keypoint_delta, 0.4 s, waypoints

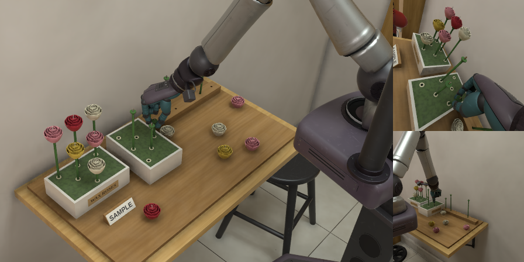R -45 951 1144, -2 100 0, -100 -2 6, 0, tips 16 38 124, 17 55 126, 6 45 66, -10 42 59, -21 40 53. Base. Camera 1848, 5 65 76, 100 -7 0

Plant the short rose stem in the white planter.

R502522500500501501491500502t500496500i500504500m500500500r500500500l501499501
